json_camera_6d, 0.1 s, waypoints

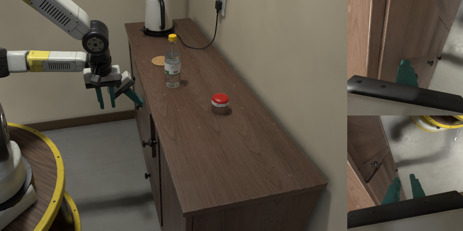R -227 -41 1051, -3 69 72, -97 14 -17, 26. L -146 -60 1321, 59 56 59, -78 59 22, 0. Camera 884, 0 -80 -60
{"right": {"position": [-0.227, -0.041, 1.051], "rotation": [0.222, 0.710, -0.668, -0.975, 0.142, -0.173], "gripper": 0.026}, "left": {"position": [-0.146, -0.060, 1.321], "rotation": [0.225, 0.586, -0.778, -0.778, 0.589, 0.220], "gripper": 0.000}}

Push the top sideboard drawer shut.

{"right": {"position": [-0.226, -0.041, 1.051], "rotation": [0.222, 0.710, -0.668, -0.975, 0.142, -0.173], "gripper": 0.026}, "left": {"position": [-0.143, -0.058, 1.321], "rotation": [0.219, 0.586, -0.780, -0.774, 0.591, 0.226], "gripper": 0.001}}
